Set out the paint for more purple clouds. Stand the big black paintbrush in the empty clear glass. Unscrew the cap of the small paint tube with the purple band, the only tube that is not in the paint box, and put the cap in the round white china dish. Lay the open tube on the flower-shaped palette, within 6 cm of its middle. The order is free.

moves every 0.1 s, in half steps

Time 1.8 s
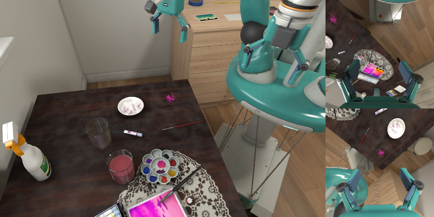C546 R505582412500600500417500556096e561515456 L563575351500600500583500444096e633522365

R500498500500500500460 L500498500500500500460
R499500497500502500460 L499498502502502501460
R498504495500504500460 L498502504503506504460
R492516485500512500500 L492510503507518513460
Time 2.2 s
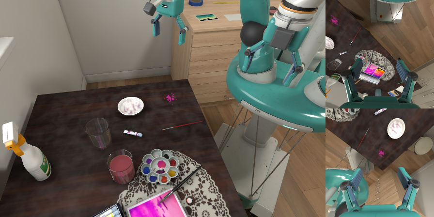C546 R505583411500600500419500558083e560515456 L562576352498600502581503441079e634522365

R482534469500522500460 L483520503513534524460
R471552450500534500465 L477528502520548532460
R463566439500544500500 L473534505523558538471
R460574433500548500500 L470538505525564544500
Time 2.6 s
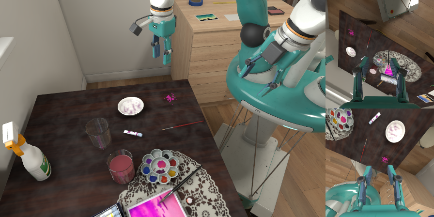C546 R499594401501600500434500575042e551518447 L558582353480596518556526421056e639521360

R461576427499548502500 L470540505527566545500
R460578424499548502500 L470540505527564545500
R460580424499550502500 L470540505527564545500
R461584429499550502500 L470540505527566545500
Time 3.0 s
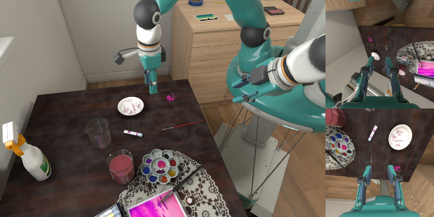C546 R490614383501600501470500595042e538528432 L551592354467578553494554416029e637528351

R465586436499550502500 L472538506527566545500
R469590445499550502500 L477534506524560541500
R476594454497550501500 L479528505521552535500
R481586466497544501500 L486520506516538526500
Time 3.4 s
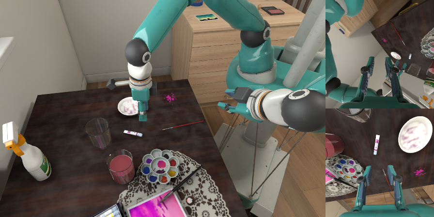C546 R484635372501600500506500600042e528542420 L546600355475559577447558439029e624544341

R486572475499536502500 L493510505510522516500
R492550485499526502500 L498502504
R496526494499514502500 L502498501501502503500
R498508499499506502500
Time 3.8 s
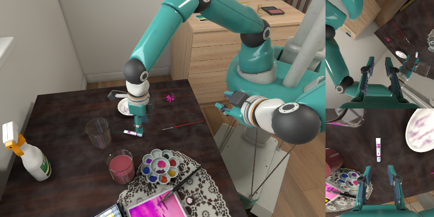C546 R482645369500600500522500598042e524551414 L545601355478555581440557444029e620550340

R500500500
hold
hold
hold
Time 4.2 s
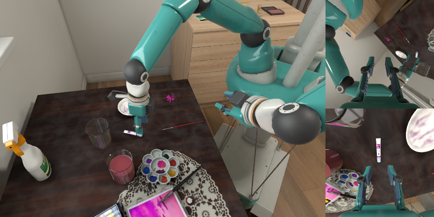C546 R482645369500600500523500597042e524551414 L545601355477555580440557444029e620550340

hold
L501494503
R502492501 L501492503
hold
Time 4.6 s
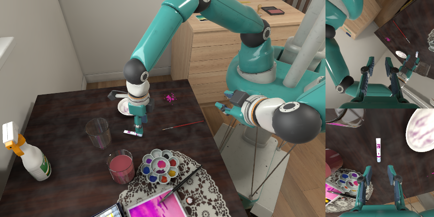C546 R482644369500600500522500597042e524551414 L545600355477555580440557444029e620550340

hold
hold
R500504500
R500516500 L501496503
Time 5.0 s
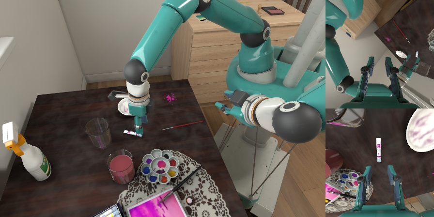C546 R482645368500600500522500597042e524551414 L545600355477555580440557444029e620549340

R500532500500502500500
R501544498
R501544498
R503534499
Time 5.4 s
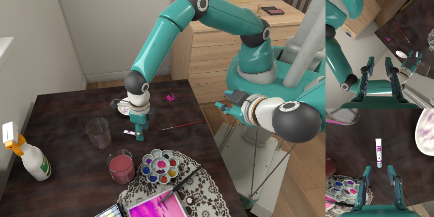C546 R482655368500600500523500597042e522556412 L545600355477555580440557444029e620549340

R502520501
R502510501
hold
hold
